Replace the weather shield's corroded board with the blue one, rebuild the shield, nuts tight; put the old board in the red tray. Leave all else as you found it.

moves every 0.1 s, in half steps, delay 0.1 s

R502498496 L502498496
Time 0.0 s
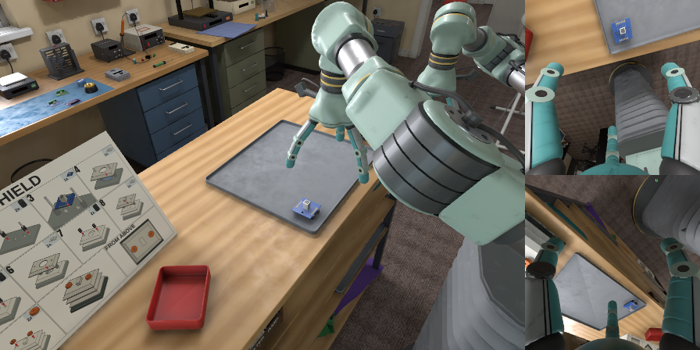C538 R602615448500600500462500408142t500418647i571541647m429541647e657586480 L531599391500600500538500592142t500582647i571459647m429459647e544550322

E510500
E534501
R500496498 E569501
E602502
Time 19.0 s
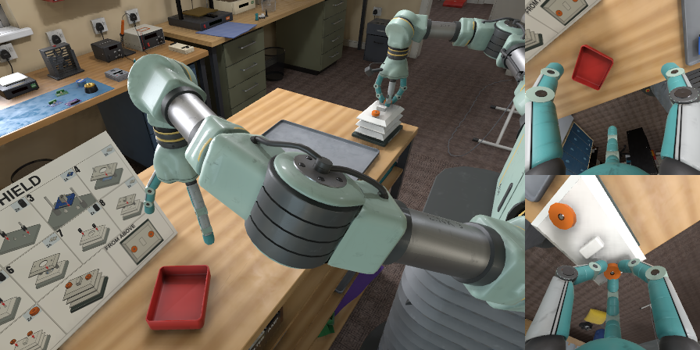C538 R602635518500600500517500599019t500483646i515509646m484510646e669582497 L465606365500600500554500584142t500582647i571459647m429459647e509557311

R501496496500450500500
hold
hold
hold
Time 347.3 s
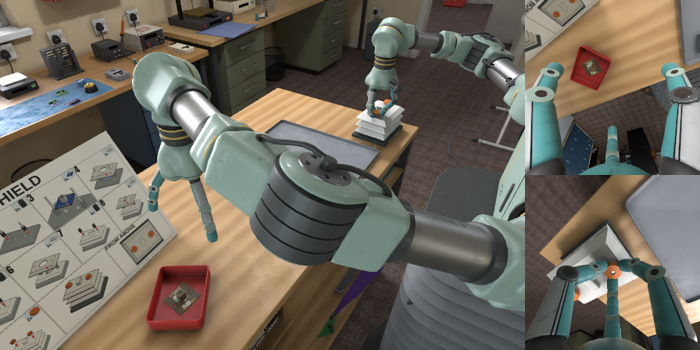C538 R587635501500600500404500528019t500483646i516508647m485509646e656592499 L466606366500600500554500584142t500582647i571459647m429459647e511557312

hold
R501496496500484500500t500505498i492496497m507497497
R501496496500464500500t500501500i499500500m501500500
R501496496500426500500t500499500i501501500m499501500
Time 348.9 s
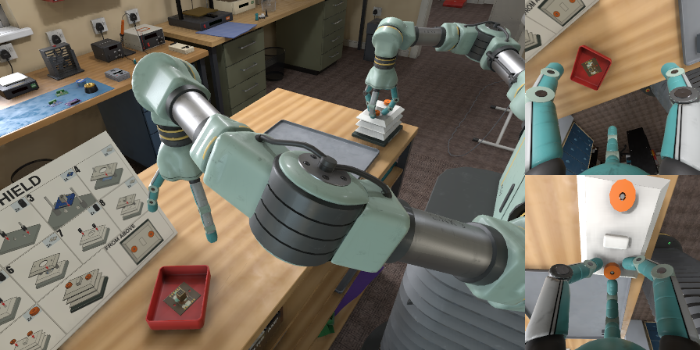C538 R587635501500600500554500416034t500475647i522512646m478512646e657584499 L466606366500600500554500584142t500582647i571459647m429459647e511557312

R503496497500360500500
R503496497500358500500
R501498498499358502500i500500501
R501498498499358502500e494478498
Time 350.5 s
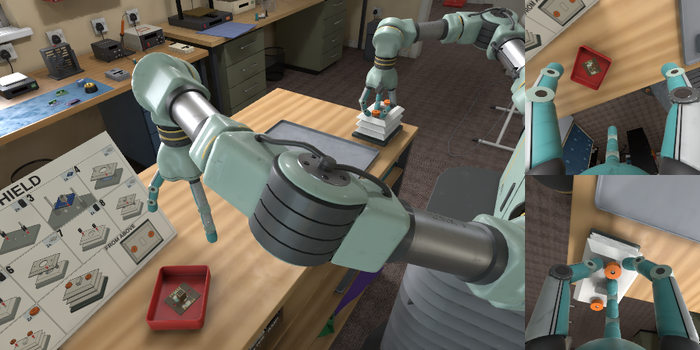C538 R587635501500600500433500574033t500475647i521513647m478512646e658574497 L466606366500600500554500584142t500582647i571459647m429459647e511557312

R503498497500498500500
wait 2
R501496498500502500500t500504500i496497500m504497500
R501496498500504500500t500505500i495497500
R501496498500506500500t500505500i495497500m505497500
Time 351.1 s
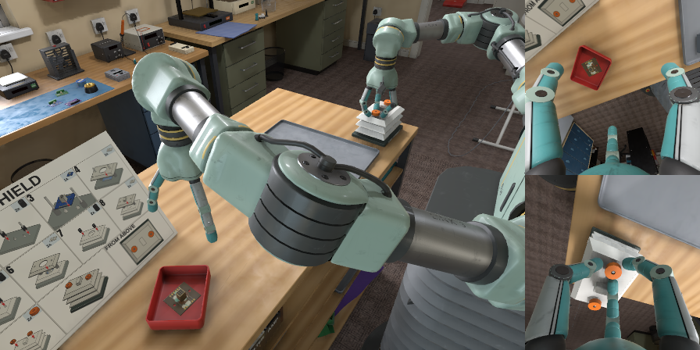C538 R587635501500600500431500572032t500476647i521512647m479513647e658574497 L466606366500600500554500584142t500582647i571459647m429459647e511557312

R500496497500506500500t500505500i495497500m505497500
R500496497500508500500t500505500i499499500m505497500
R500496497500516500500t500503500i499500499m501499499
R501498498500556500500t500504498i493496497m506496497
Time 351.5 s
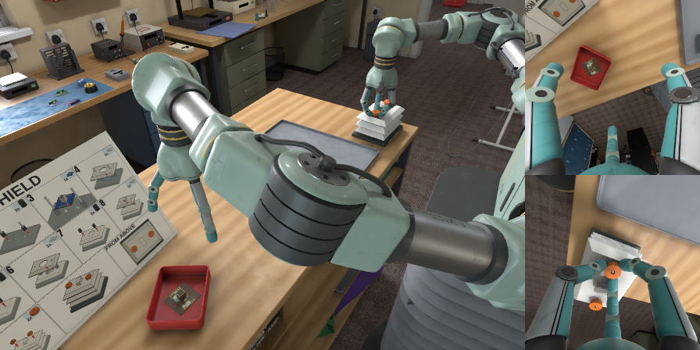C538 R587635501500600500434500575022t500482647i517510648m483510648e658574497 L466606366500600500554500584142t500582647i571459647m429459647e511557312

R501498498500600500500t500507496i488493494m511494494
R501498498500630500500i488493494m511493494
R501496498502640501500t500508496i488494494
R501496498502642501500t500509496i487494494m511493494
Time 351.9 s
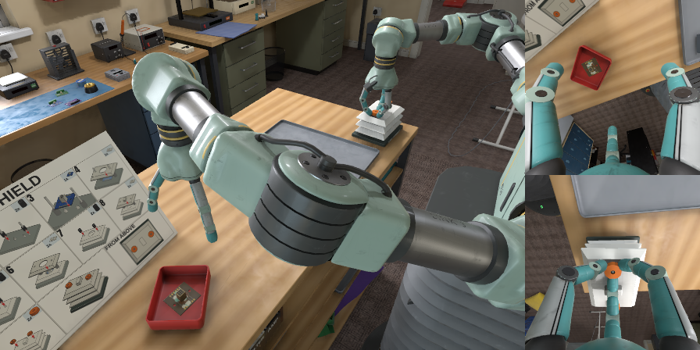C538 R587635501500600500487501599020t500482647i516508647m485509646e658576498 L466606366500600500554500584142t500582647i571459647m429459647e511557312

R500496497502644501500t500510495i485494493m512493493
R501496498500644500500t500511495i485493492m513493493e493508502
R501496498500644500500
R500496500500644500500
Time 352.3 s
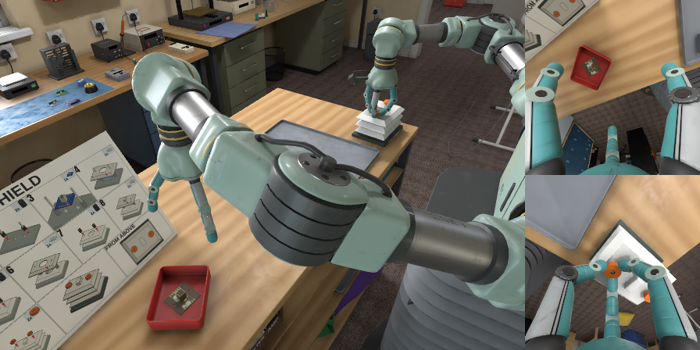C538 R587635500500600500560500580019t500483646i516509647m485508646e658578498 L466606366500600500554500584142t500582647i571459647m429459647e511557312

R503496500500644500500i485493493
R503496500500644500500
R503496500500642500500
R503496500500642500500
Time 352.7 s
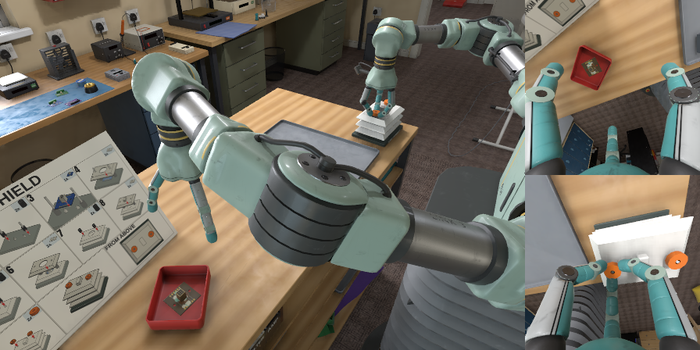C538 R587635500500600500600500506019t500482646i516509647m484508646e658580498 L466606366500600500554500584142t500582647i571459647m429459647e511557312

R503496500500644500500
R503496500500644500500
R503496500500644500500
R504496498500644500500
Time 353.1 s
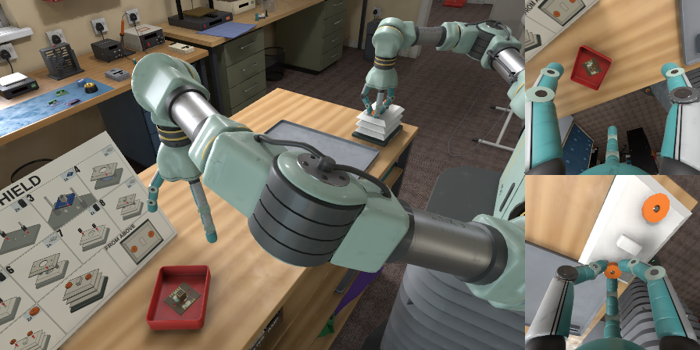C538 R587635500500600500560500420019t500483646i515509647m484508646e658584499 L466606366500600500554500584142t500582647i571459647m429459647e511556312

R504496498500644500500e492506501
R504496498500642500500
R504496498498642499500
R503496497498642499500
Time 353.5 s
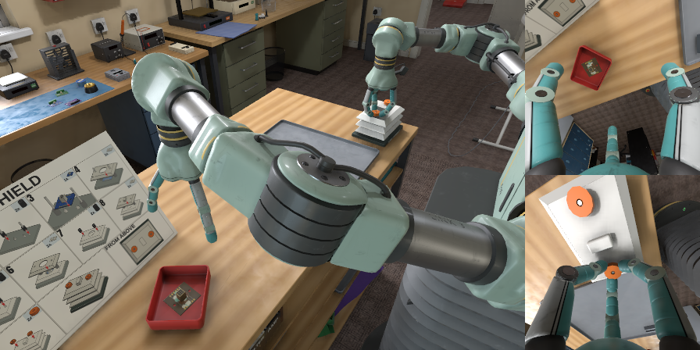C538 R587635501499600500477500403019t500483646i515509647m484509646e658586499 L466606366500600500554500584142t500582647i571459647m429459647e511557312

R503496497498644499500
R504496495500644500500i486491492m515493493
R504496495500644500500
R503496497500644500500
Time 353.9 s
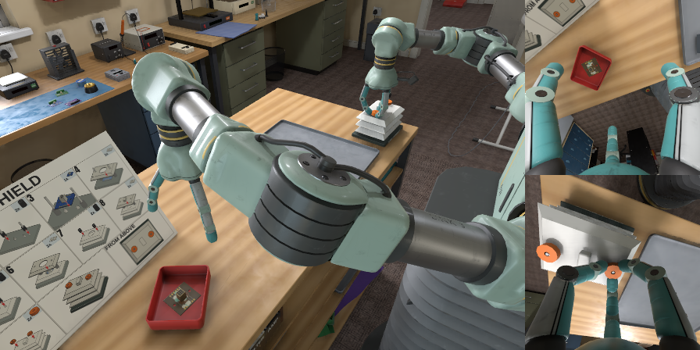C538 R587635501500600500416500446019t500483646i516509647m484509646e657588499 L466606366500600500554500584142t500582647i571459647m429459647e511557312

R503496497500634500500
R503496497500594500500
R503496497500548500500
hold
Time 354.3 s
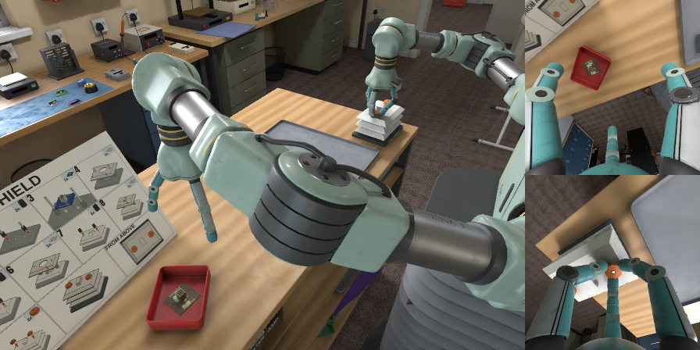C538 R587635501500600500403500526019t500483646i517509647m485509646e657592499 L466606366500600500554500584142t500582647i571459647m429459647e511557312

hold
hold
R500496497500484500500t500505498i492496497m507496497
R500496497500464500500t500499500i499500500m501500500
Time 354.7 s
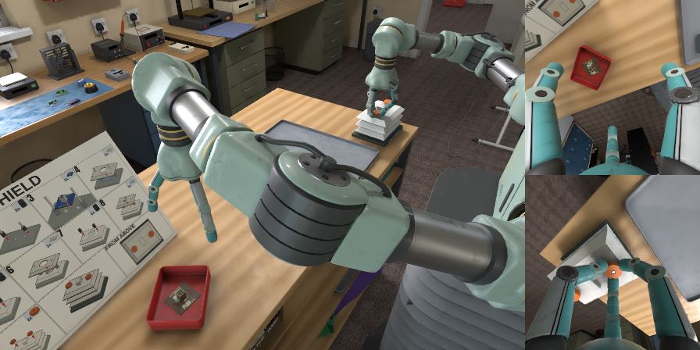C538 R587635501500600500404500528019t500483646i517509647m485509646e656592499 L466606366500600500554500584142t500582647i571459647m429459647e511557312

R500496497500424500500t500498500i501501500m499501500
R501496496500390500500t500498500i503501500m498502500
R503496497500368500500t500497499i504501499m498502499
R501496498500362500500t500495500i505502499m496503499
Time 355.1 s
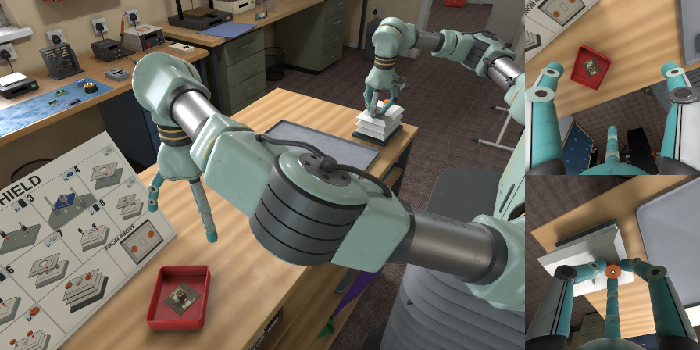C538 R587635501500600499402500480024t500481646i518510647m483511647e657589499 L466606366500600500554500584142t500582647i571459647m429459647e511557312

R501498498502360501500
R501498498502358501500i502502500m497501500
R503496497500358500500t500498500i500501500
R501496498500360500500
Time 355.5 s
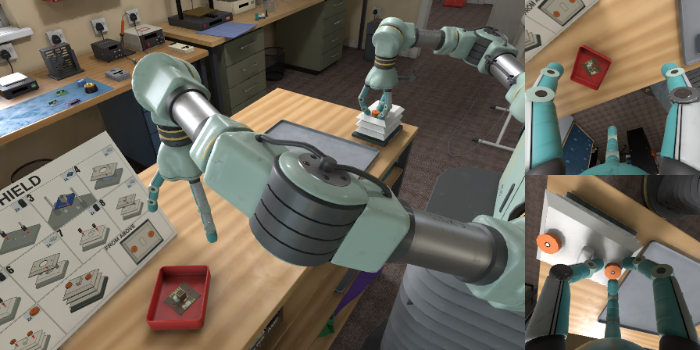C538 R587635501500600500442500419033t500476646i522512647m479513646e657587499 L466606366500600500554500584142t500582647i571459647m429459647e511557312

R501496498500360500500
R501498498502360501500
R503498497502360501500
R501498498502360501500
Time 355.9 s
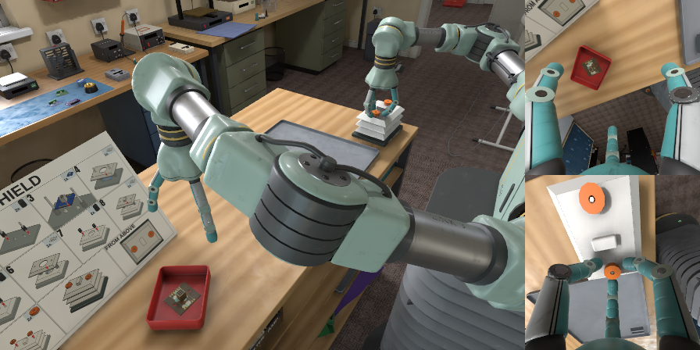C538 R587635501500600500534500406034t500475646i522513647m479512646e658584499 L466606366500600500554500584142t500582647i571459647m429459647e511557312

R501496498500358500500
R500496497500358500500e494476498
R501496496500358500500
R500498497500360500500
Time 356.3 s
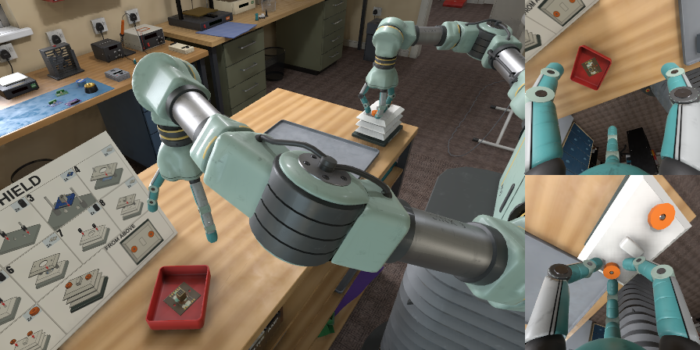C538 R587635501500600500589500455033t500475646i521513646m479512646e658582498 L466606366500600500554500584142t500582647i571459647m429459647e511557312

R501498498500360500500
R501498498500360500500
R501498498500360500500
R501496498500360500500
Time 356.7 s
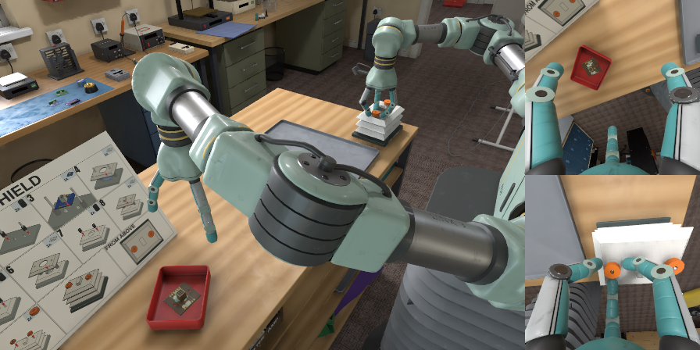C538 R587635500500600500588500548033t500475646i521513646m479512646e658578498 L466606366500600500554500584142t500582647i571459647m429459647e511557312

R501496498500360500500
R501496498499358502500
R500498497499358502500
R501498498500358500500
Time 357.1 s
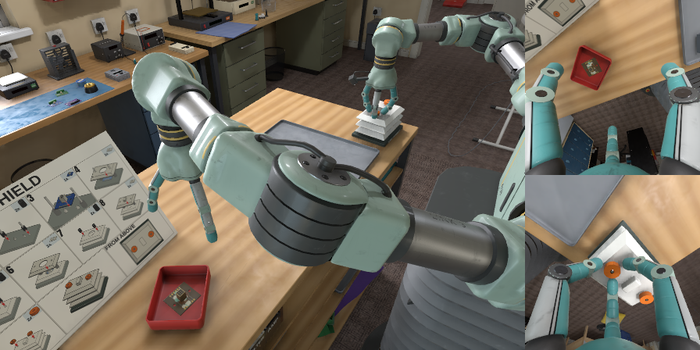C538 R587635501500600500531500595033t500475646i521513646m479512646e658576498 L466606366500600500554500584142t500582647i571459647m429459647e511557312

R500496497500360500500
R501498498500368500500
R501498498500408500500
R501498498500452500500
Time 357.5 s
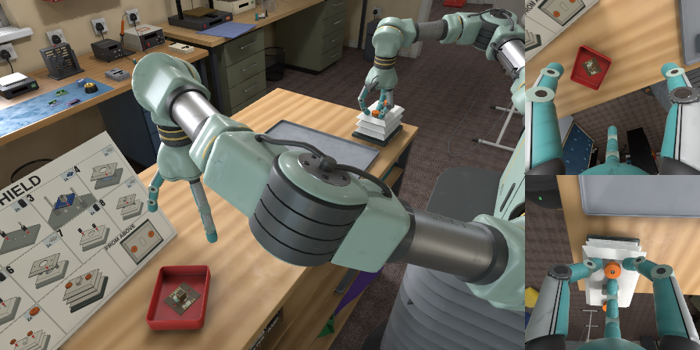C538 R587635501500600500449500586033t500475646i521513646m479512646e658574497 L466606366500600500554500584142t500582647i571459647m429459647e511557312

hold
hold
hold
R501496498500504500500t500503500i497498500m503498500
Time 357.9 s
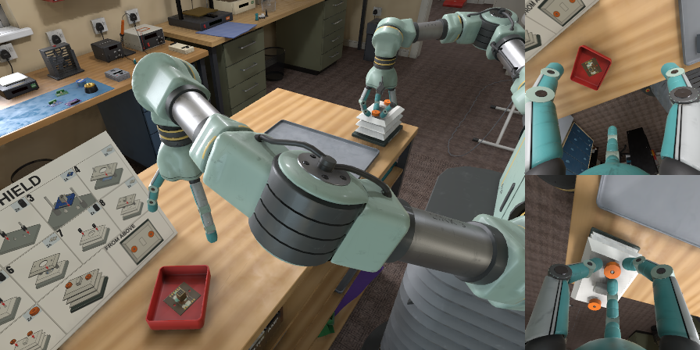C538 R587635501500600500432500573033t500475646i521513646m479512646e658574497 L466606366500600500554500584142t500582647i571459647m429459647e511557312

Rt500504500i496498500m504498500
R501498498500506500500t500504500i496497500
R503498497500506500500t500504500i496497500m504498500
R503498497502508501500t500504500i496497500m504498500
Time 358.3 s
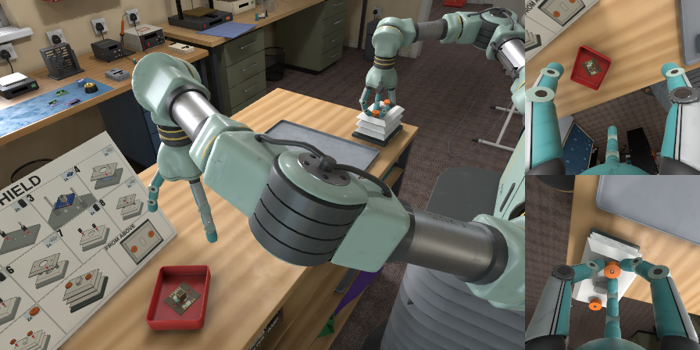C538 R587635501500600500434500575024t500479646i517510646m483510646e657574497 L466606366500600500554500584142t500582647i571459647m429459647e511557312

R503496497502516501500t500504500i496498500m504498500
R501496498500556500500t500501500i498499499m501499499
R501498498500598500500t500505498i491495496m508495496
R501498498500630500500t500511494i484492491m514490491
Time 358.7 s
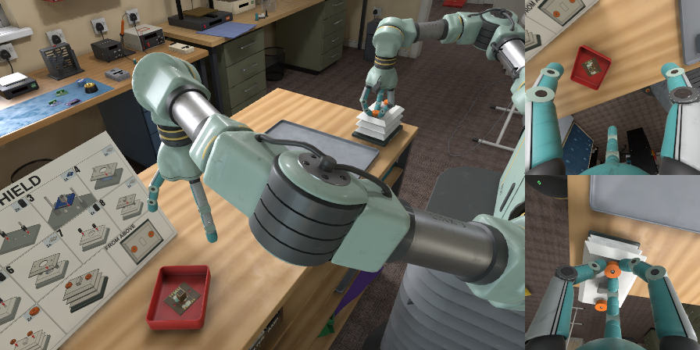C538 R587635501500600500459500591022t500481647i517509647m484510647e658575497 L466606366500600500554500584142t500582647i571459647m429459647e511557312

R501498498500640500500t500515493i480490489m518488489e496508502
R501498496500642500500t500514493
R500496497500642500500m517490490
R500496497500642500500
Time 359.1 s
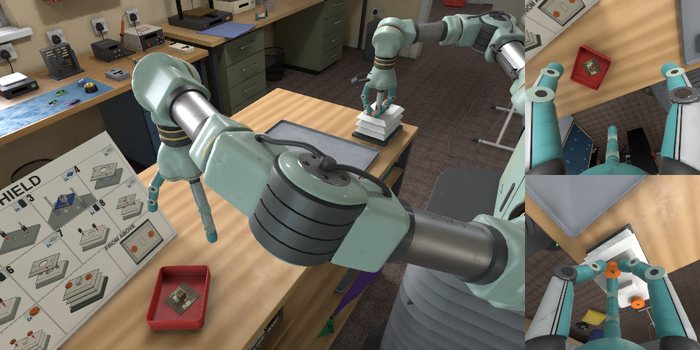C538 R587635501500600500532500595019t500482646i515508646m485509646e658576498 L466606366500600500554500584142t500582647i571459647m429459647e511557312

R501496498500642500500i482490489
R501496498502642501500
R501496498502642501500
R501496498500642500500
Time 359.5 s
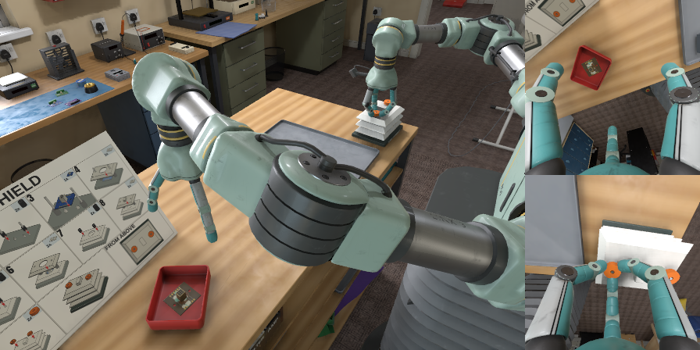C538 R587635500500600500593500537019t500482646i515508646m485509646e658579498 L466606366500600500554500584142t500582647i571459647m429459647e511557312

R501496498500644500500
R501496498500644500500
R501496498500642500500
R501496498500642500500e493510502
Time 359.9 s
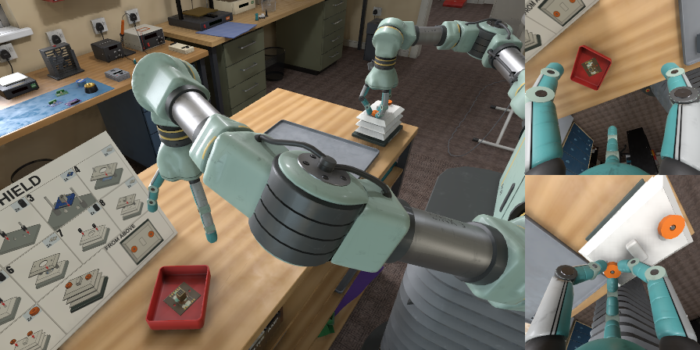C538 R587635500500600500582500443019t500482646i515508646m485509646e658583499 L466606366500600500554500584142t500582647i571459647m429459647e511557312

R501496498500642500500
R503496500500642500500
R503496500500642500500
R503496500500642500500
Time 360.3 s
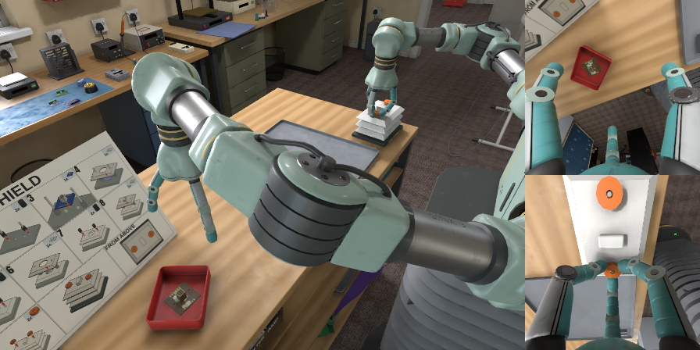C538 R587635501499600500511500401019t500482646i515508646m485509646e658585499 L466606366500600500554500584142t500582647i571459647m429459647e511556312

R504496498498644499500
R503496497498644499500
R503496497500644500500
R503496497500642500500i480492489m515488491
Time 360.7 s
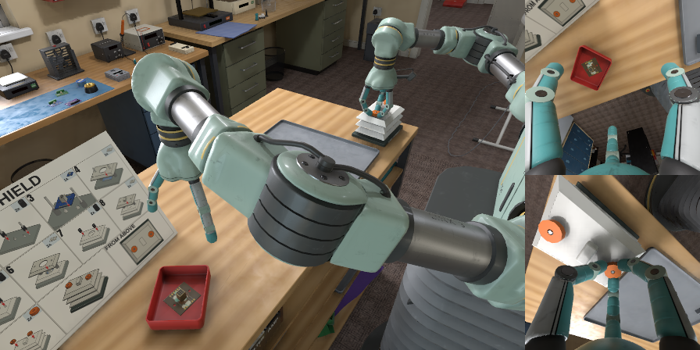C538 R587635501500600500430500428019t500482646i517507646m487511646e657588499 L466606366500600500554500584142t500582647i571459647m429459647e511556312

R503496497500642500500
R501496498500642500500t500510495i481498491m510485492
R501496498500636500500t500511494i479501490m510481491e489512501
R501496498500596500500t500512494i477502490m509479491
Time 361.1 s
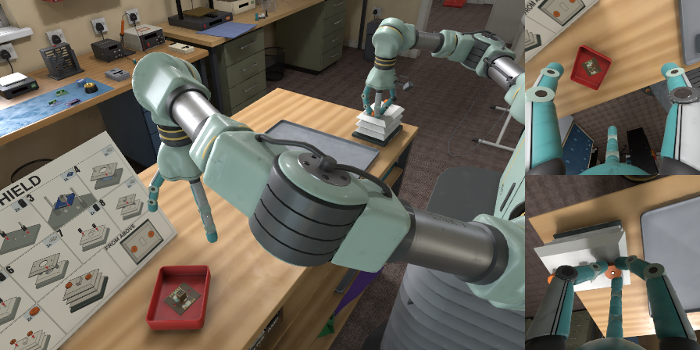C538 R587636501500600500400500506018t500483645i517502645m489514645e656591499 L466606366500600500554500584142t500582647i571459647m429459647e511556312

Ri477503490m509478490
Ri476504490m508477490
hold
Rt501512494i476506490m508475490
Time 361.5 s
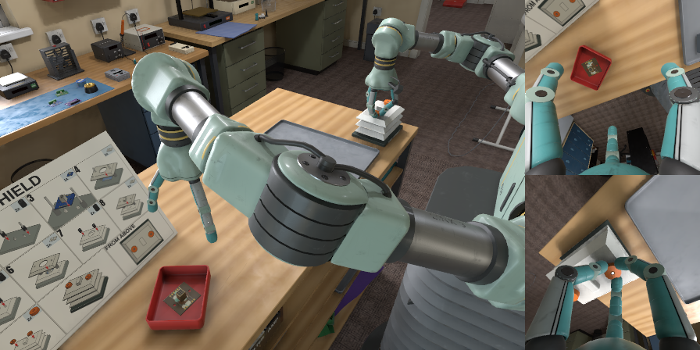C538 R587636500500600500403500526018t500483645i517502645m489514645e656592499 L466606366500600500554500584142t500582647i571459647m429459647e511556312

Rt500509496i482501493m508483493
Rt500503499i494500498m503495498
Rt500499500i501500500m500501500
R501494498t500498500i502501500m498501500
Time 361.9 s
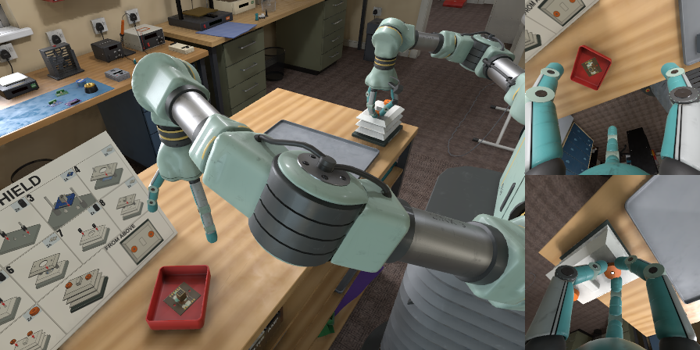C538 R587635501500600500403500526020t500482646i518502646m489515646e656591499 L466606366500600500554500584142t500582647i571459647m429459647e511556312

R501490498t500497500i502503500m497501500
R501474496t500496500i502503500m496501500
R504456493500496500500t500488500i511511500m487503500
R518440473500480500500t500484501i514515501m482505501
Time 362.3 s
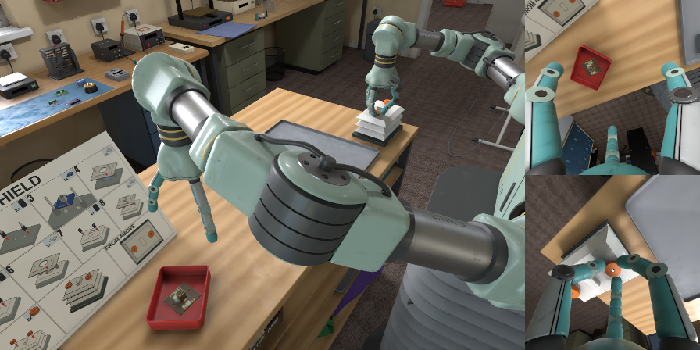C538 R587632500500600500403500526030t500476646i522506646m484516646e656590499 L466606366500600500554500584142t500582647i571459647m429459647e511556312

R533436452500462500500t500486501i511512501m484503501
R550438430500444500500i506507500
R556444419500434500500
R560448415500430500500m498500500
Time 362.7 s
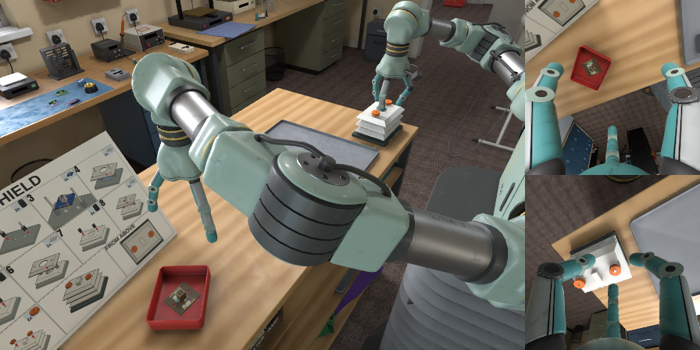C538 R594621490499600500400500497058t500463647i533518646m468519647e661584499 L466606366500600500554500584142t500582647i571459647m429459647e511556312

R556450416498430499500i500501500
R548452425498438499500
R541460437498450499500
R529470454500464500500
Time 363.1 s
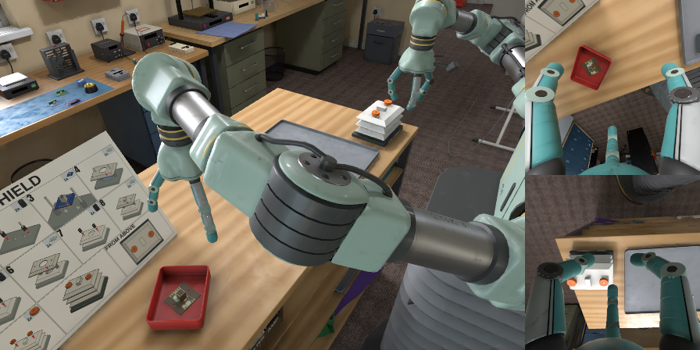C538 R602614479500600500407500462059t500463647i533519646m468519647e665581498 L466606366500600500554500584142t500582647i571459647m429459647e511557312

R520482470500478500500
R510490485498488499500
hold
hold
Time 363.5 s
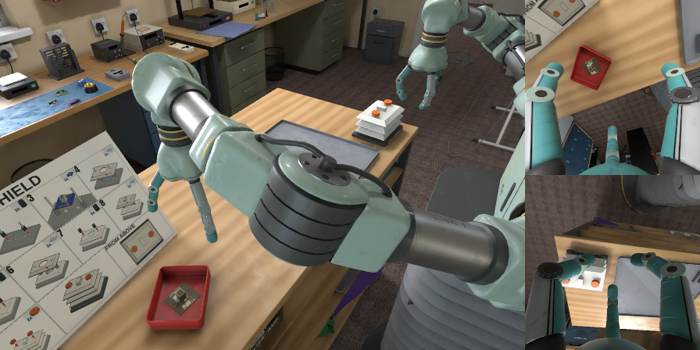C538 R606611474500600500413500450059t500463647i533519646m467519647e667579497 L466606366500600500554500584142t500582647i571459647m429459647e510557312

hold
hold
hold
R500498497
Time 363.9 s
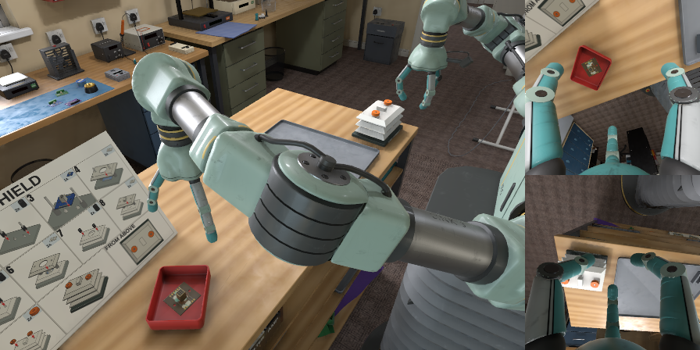C538 R606611474500600500413500450059t500463647i533519646m467519647e666579497 L466606366500600500554500584142t500582647i571459647m429459647e510557312

hold
hold
hold
hold
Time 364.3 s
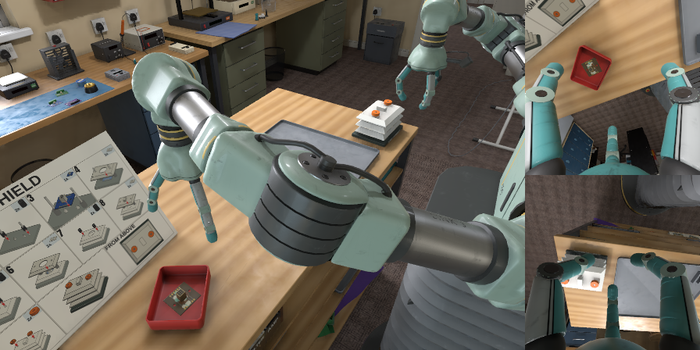C538 R606611474500600500413500450059t500463647i533519646m467519647e666579497 L466606366500600500554500584142t500582647i571459647m429459647e511557312

done
